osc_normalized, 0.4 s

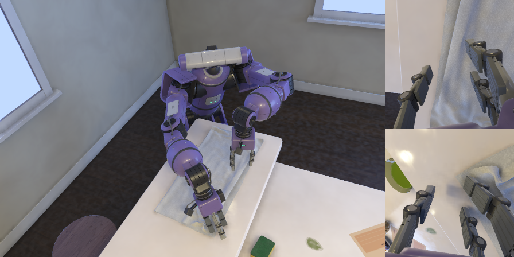R 861 -282 33, 35 15 -92, -94 3 -35, 50. L 632 -83 85, -1 -3 -100, -42 -91 3, 60. Camera 1471 -482 1111, -73 18 -66, 32 94 -10

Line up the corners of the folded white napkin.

[0.000, 0.000, 0.000, 0.000, 0.000, 0.000, 0.23, 0.043, -0.154, -0.146, -0.002, 0.009, -0.431, 0.06]
